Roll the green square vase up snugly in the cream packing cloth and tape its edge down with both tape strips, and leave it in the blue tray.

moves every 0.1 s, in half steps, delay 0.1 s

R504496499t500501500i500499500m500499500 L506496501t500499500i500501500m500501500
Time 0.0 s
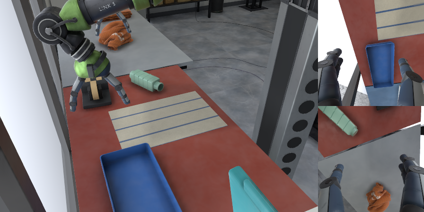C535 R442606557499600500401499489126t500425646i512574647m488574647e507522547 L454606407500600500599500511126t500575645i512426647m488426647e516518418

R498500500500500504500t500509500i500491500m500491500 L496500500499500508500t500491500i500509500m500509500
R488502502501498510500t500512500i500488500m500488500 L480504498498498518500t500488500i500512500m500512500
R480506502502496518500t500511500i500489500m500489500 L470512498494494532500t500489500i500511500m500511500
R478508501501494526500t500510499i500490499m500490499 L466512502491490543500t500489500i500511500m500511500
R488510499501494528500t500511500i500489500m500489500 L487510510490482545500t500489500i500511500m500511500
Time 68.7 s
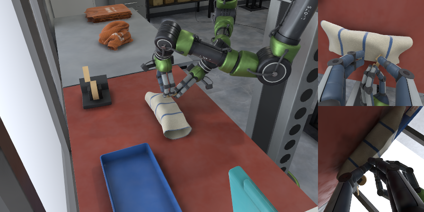C535 R513644475427542446513431429000t500494646i512501647m488502647e577598575 L501636468506599488467513594029t500524645i512477646m488477646e586601443

L514506518490540487500
L515514510493526491500
L514522504
L510524499
L506524497
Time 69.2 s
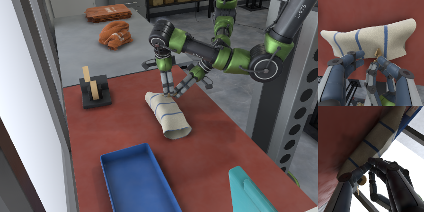C535 R513644475427542446513431429000t500494646i512501647m488502647e577598575 L504639471510597480492521597029t500524645i512477646m488477646e581600446

L503518492
L499514490
L498510488
L496504487
L494502485500500500500
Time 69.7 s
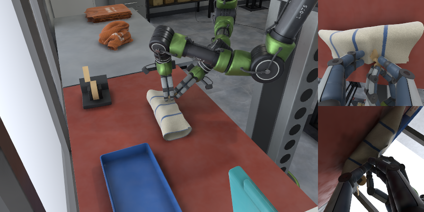C535 R512644475427542446513431429000t500494646i512501647m488502648e577598575 L503642470510597480492521597030t500525645i512477646m488477646e582600445

L492502485
L490502485
L490502487
L489502489
L489502491
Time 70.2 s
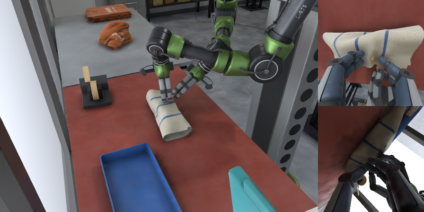C535 R512644475427542446513431429000t500494646i512501647m488503648e578598575 L501642467511598480492520598030t500524645i512477646m488477646e581599445

hold
L495502495t500499501
hold
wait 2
R506498503 L502504502
R508498503 L503504508
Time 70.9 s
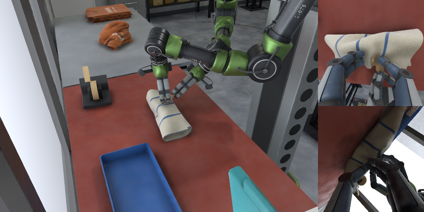C535 R512644475427542446513431429000t500494646i512501647m488503648e578598575 L500642466511598481492520598029t500524646i512477646m488477646e579599445

R509500505 L502504512
R509500507 L504502515t500502500
R511500507 L504502517
R511498507 L504502517t500504500
R511498507 L504500517t500505501
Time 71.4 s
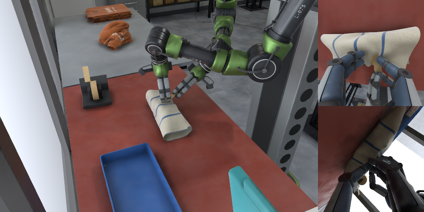C535 R514644476427542446513431429000t500494646i512501647m488503648e577597576 L500643469511597480492521598027t500521645i512477646m488477646e579599445

R509498505 L504500515
R508500503 L503500510t500505501
Lt500505501
hold
L502502502t500505501
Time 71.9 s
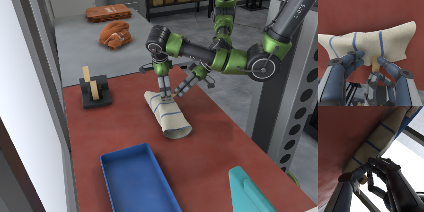C535 R515644477427542446513431429000t500494646i512501647m488503648e577597578 L501643471511597480492521597029t500523645i512477646m488477646e579599446

hold
R502498500 Lt500505502
hold
hold
Lt500506502
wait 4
L504496499500496498500t500506501
L507488495500490496500
L511488489501482492500
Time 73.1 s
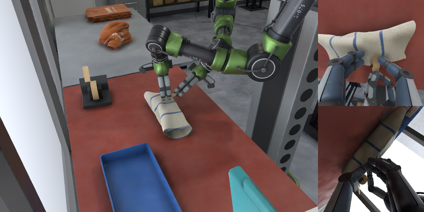C535 R515644477427542446513431429000t500494646i512501647m488503648e577597578 L501642471511597481491520597031t500525646i512477646m488477646e579599446

L512492483501476490500t500502500
L508496481501472490500t500497499
L502500480501472490500t500495499
L498502482503476490500
L496506481503480492500
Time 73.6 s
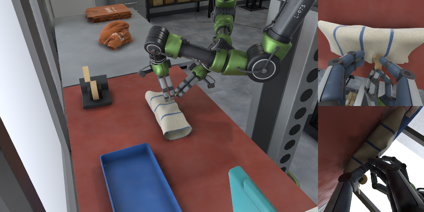C535 R515644477427542446513431429000t500494646i512501647m488503648e577597578 L502641468522596485474521594032t500526646i512477646m488477646e579599445

L496508485501484494500
L499510492500490496500
L500506496
hold
hold
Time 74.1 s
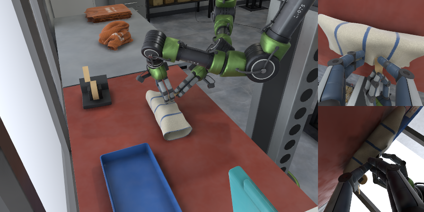C535 R515644477427542446513431429000t500494646i512501647m488503648e577597578 L502642466527596488467520592029t500524645i512477646m488477646e577598444

L500502502
R504498500 L499502506
L499502510
Ri500495498 L499502510
R506496497499504494500t500503498i500500499m500499498 L499502508t500503501
R507496493496510485500t500495499i500509500m500508499
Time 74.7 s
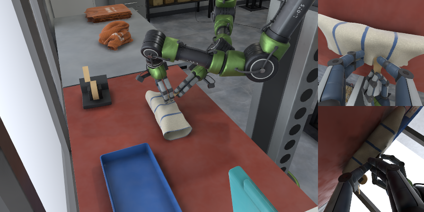C535 R515644477427542446513431429000t500494646i512501647m488503648e577597578 L501643467527596488467520592027t500522645i512477646m488477646e577598445

R501496488491518473500t500489500i500515500m500513499 Lt500504501
R492502487487528462500t500488500i500515500m500514500 Lt500505501
R483510488484538454500t500489500m500510500
R479516491482544451500t500495500i500505500m500505500 Lt500505501
R485512494486532466500t500499500
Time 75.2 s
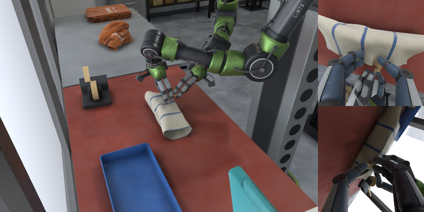C535 R514645475430554454487426434015t500483646i512515647m488515647e578599571 L501643468527596488467520592028t500523645i512477646m488477646e576598445

L502502500t500505501
R500502500499504494500
hold
Lt500504501
Lt500504502
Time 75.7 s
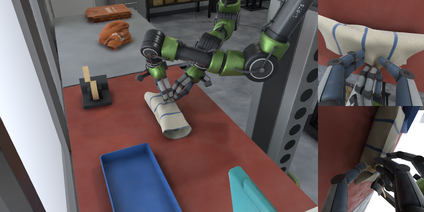C535 R512647475433562460466426441018t500482646i512517647m488517647e579600565 L501642468527596489467520592030t500524645i512477646m488477646e576598445

R502502500498504498500
R500506502497512492500
R498510502496518485500
R498510502494520481500
R498512502492522481500
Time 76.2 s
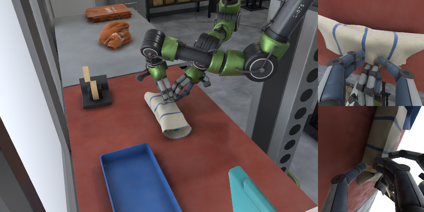C535 R512648475434566464458427446018t500482646i512517647m488517647e579601564 L501642468527596489467520592030t500524646i512477646m488477646e576598445

R498512502492524481500 Lt500503501
R498512502495524479500m500499500
R496512503495524479500t500505500i500495500m500494500
R494512503495526479500m500499500
R490512503495528479500t500505500i500494500
